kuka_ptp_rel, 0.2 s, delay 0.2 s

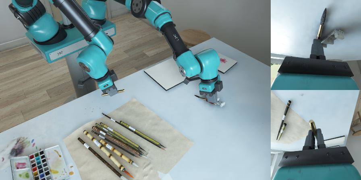R joints -7 45 107 -8 20 -52, 631 -151 827, 14 31 -94, -90 43 0, 10. L joints -6 81 37 -34 46 31, 925 168 778, 37 5 -93, -14 99 0, 0. Camera 1169 -496 1445, -54 47 -70, 67 75 -1

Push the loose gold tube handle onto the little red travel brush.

R: GRIP(0.2)
L: PTP_REL {A1 -0.22, A2 -2.20, A3 4.13, A4 -1.47, A5 -1.37, A6 2.38}
L: GRIP(22.0)
